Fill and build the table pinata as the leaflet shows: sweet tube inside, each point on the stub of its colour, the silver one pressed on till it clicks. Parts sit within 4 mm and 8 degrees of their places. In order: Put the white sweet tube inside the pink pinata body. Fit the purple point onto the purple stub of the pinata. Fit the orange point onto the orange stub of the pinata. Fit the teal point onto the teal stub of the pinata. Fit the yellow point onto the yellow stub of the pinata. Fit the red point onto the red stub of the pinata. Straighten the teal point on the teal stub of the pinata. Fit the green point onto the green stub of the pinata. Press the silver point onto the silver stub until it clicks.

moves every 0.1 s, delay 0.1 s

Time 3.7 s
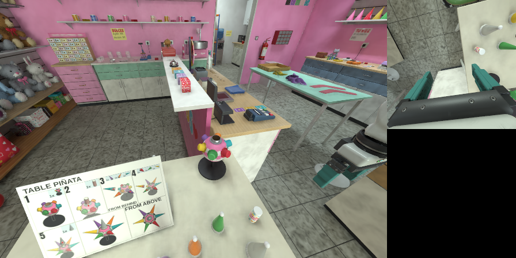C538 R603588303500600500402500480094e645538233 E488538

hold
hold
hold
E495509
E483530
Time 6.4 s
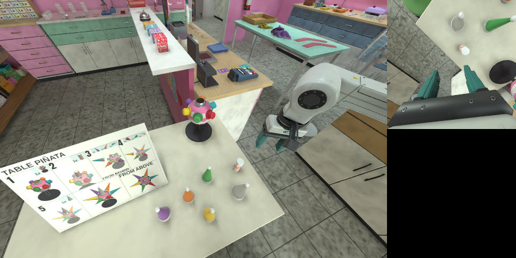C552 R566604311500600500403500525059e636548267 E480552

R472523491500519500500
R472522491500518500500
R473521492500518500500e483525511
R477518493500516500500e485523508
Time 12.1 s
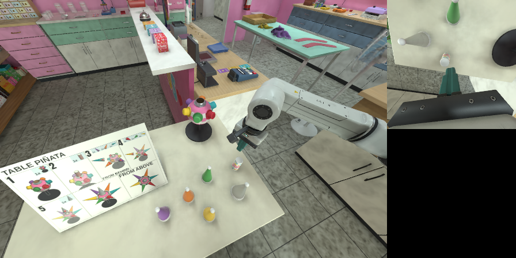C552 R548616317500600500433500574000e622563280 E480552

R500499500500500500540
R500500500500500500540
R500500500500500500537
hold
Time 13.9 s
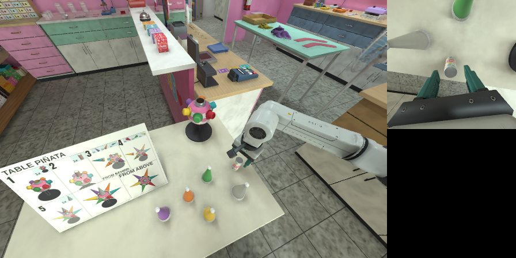C552 R551634313500600500433500574059e623571272 E480552

R501507499499500500500
hold
hold
R500500499
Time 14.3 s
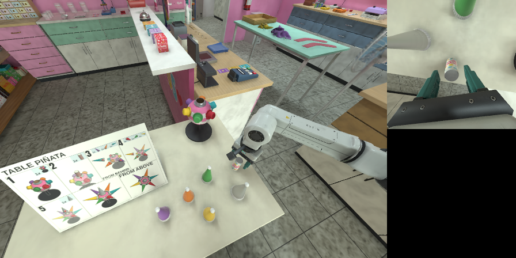C552 R552637313500600500433500574059e623573271 E480552

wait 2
R500499500500500500460
R500499500500500500460
R500500500500500500460
hold
R500500500500500500460
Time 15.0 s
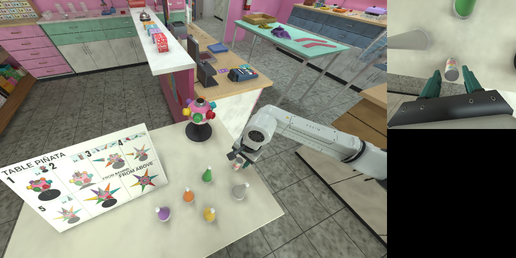C552 R552637313500600500433500574042e623573271 E480552

R500499500500500500460
R500499500500500500467
hold
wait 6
R500497500
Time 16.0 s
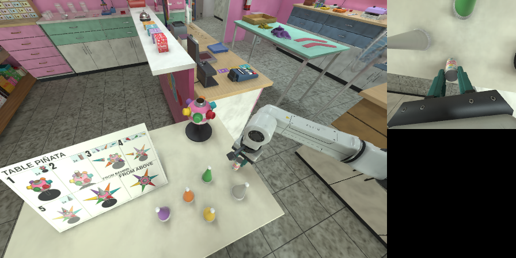C552 R552637313500600500433500574030e623572271 E480552

R499494500
R499486501
R498478502e500493506
R496469506500503500500e498491510
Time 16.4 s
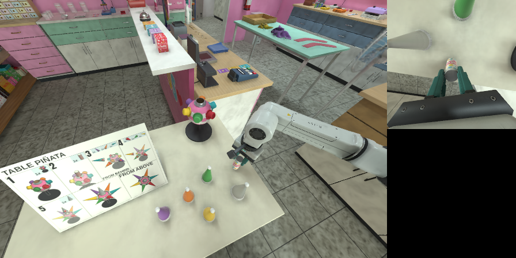C552 R551633313500600500433500574030e623571272 E480552

R492466509500505500500
R492469510500507500500
R493475509500507500500
R495484507500505500500
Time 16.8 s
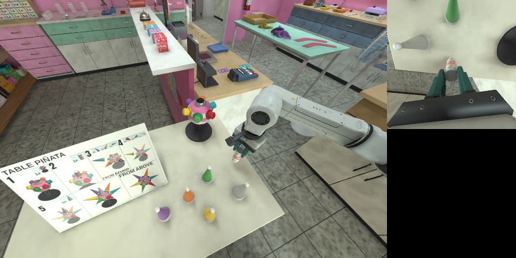C552 R549620317500600499439500579030e622567278 E480552

R497492504501503500500
R499497501
hold
hold
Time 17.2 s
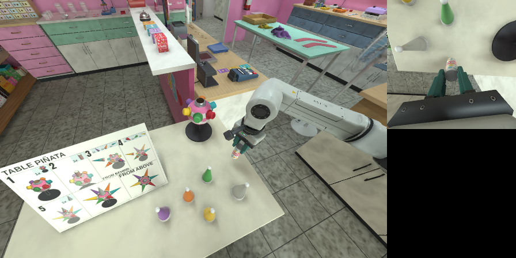C552 R547617318500600500442500582030e621565280 E480552

R499497502499501500500
R497492505499503500500
R493483510499506500500
R488475516500510500500e490477522
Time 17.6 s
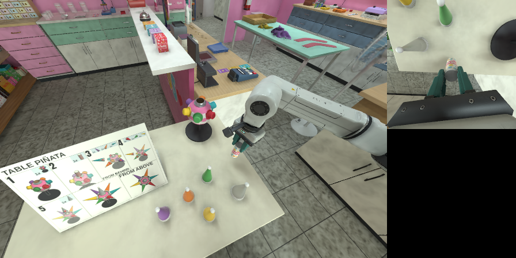C552 R547614320500600499445501583030e620564281 E480552

R483467523500514499500e485467530
R479462528500516500500e481458533
R475461532500517500500
R474461534501518500500
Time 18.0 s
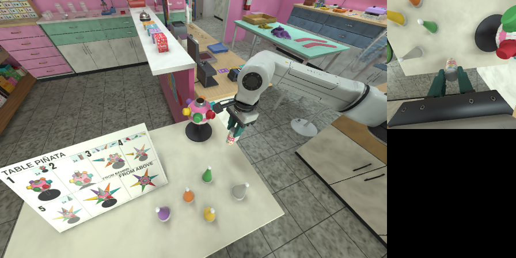C552 R539600330500600499463501593030e614551293 E480552

R472464535501518500500
R472466537501518500500
R471469538501518500500e463472523
R470471539501518500500e461466521
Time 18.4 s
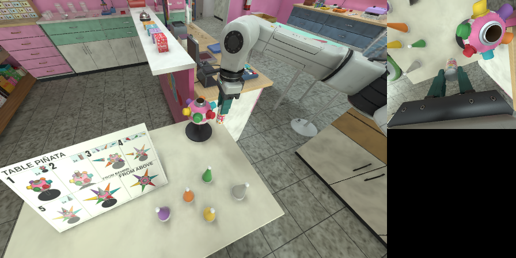C552 R526584347500600499493501600030e596537307 E480552

R469474541501517500500
R469479541501516500500
R472487537501511500500
R477494530501506500500
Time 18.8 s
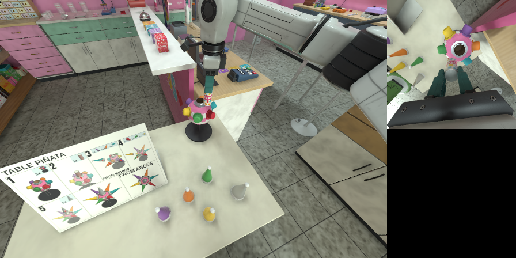C552 R514575362500600499514501599030e582529313 E480552

R485500520
R493503511
R498503504
R500502501
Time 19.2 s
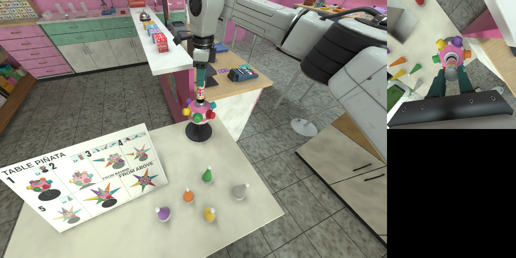C552 R508575370500600500517500599030e570527316 E480552

hold
hold
hold
R500502499
R501506499
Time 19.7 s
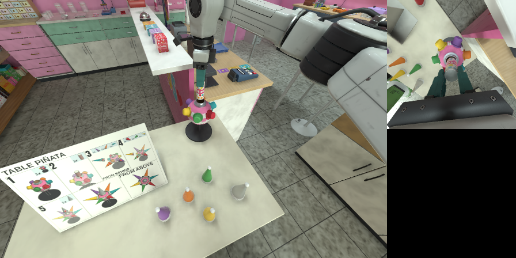C552 R508575370500600500517500599030e570527316 E480552

R502510499
R502512499
R501515499
R500517499
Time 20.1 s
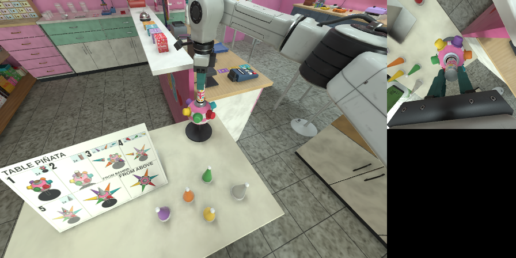C552 R509580369500600500517500599030e571530315 E480552

R500522500
R500526500
R500527500
R500524499
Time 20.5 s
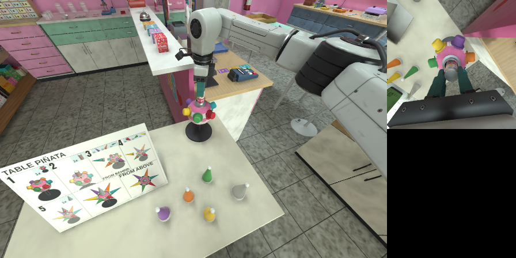C552 R509589369500600500517500599030e571534315 E480552

R500517499
R500510500
R500504500
hold
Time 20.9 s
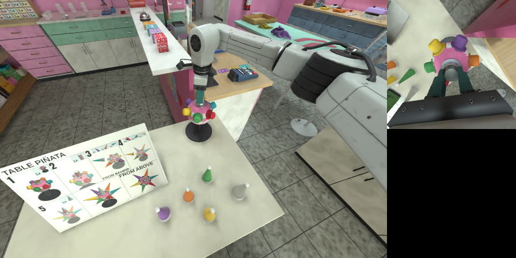C552 R509597369500600500517500599030e571538315 E480552

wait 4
R500499500
hold
R500499500
hold
hold
R500499500500500501515
R500499500500500501513
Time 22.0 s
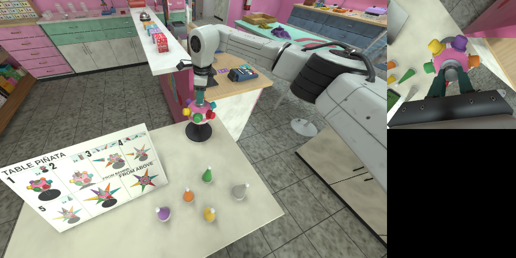C552 R509597370500600500517500599030e571538315 E480552

hold
hold
hold
hold
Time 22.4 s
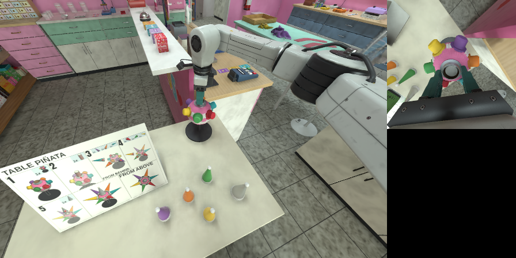C552 R509597370499600500517500599043e571538315 E480552

hold
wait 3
R498499498501501499516
R494497495501503499500
R485493490503506499500
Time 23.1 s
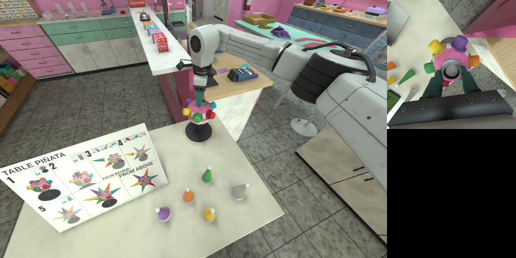C552 R508597369500600501518499598043e571538315 E480552

R475488485505510499500
R465484478507513499500
R460482474508516500500e482493503
R457481472509517500500
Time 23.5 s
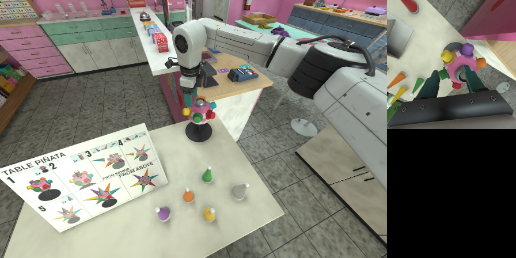C552 R494590360502599510536490593059e566534316 E480552

R456481471509517500500
R456481471510517501500
R456481471510518501500
R456481471510518502500
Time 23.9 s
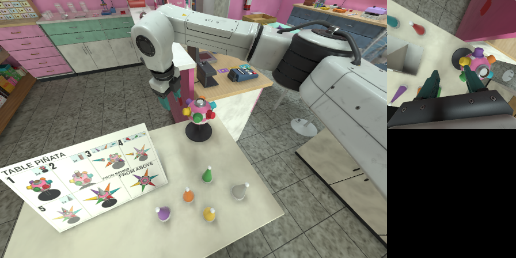C552 R478583350505598522555479581059e557530317 E480552

R457481471510516502500
R462483474509514502500
R467486478508512503500
R478490485505509502500
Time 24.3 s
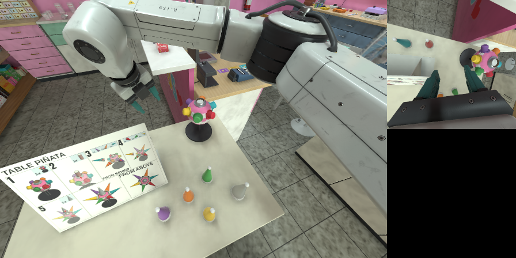C552 R461576338508594533573471562059e540524315 E480552

R487494491503505501500
R494498496
hold
hold
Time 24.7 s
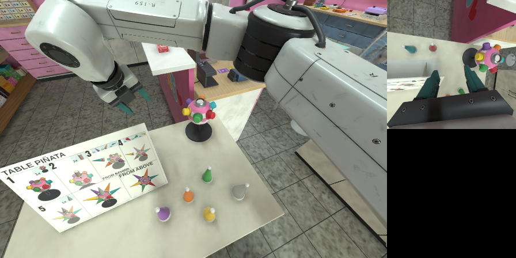C552 R456574335509593537577470556059e533522313 E480552

hold
B498499500
B490495500
B478490500
B467486500
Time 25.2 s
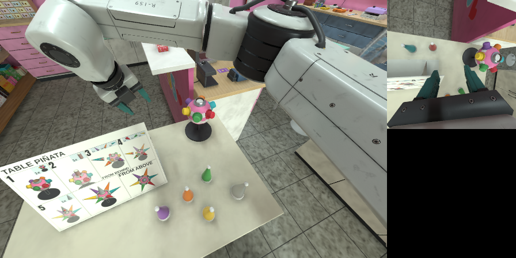C552 R456574335509593536577470556059e533522313 E480552

B458482500
B451479501
B447476501
B444475500
